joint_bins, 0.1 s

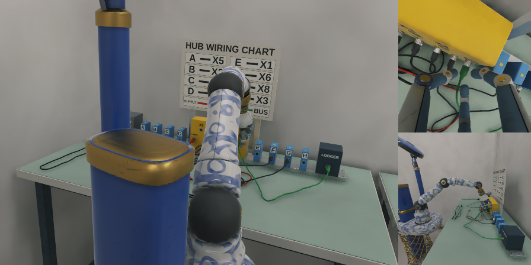R joints -29 47 -13 58 6 54 100, 700 248 116, 38 8 -92, 16 -99 -2, 29, tips 0 -23 147, 19 11 147, -20 11 147. Torso joints 472. Base. Camera -463 -277 545, 81 50 -31, 54 -84 6

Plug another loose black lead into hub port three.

127 120 129 136 125 129 120 51 128 129 128 128 128 128 128 128 128 128 128 128 128
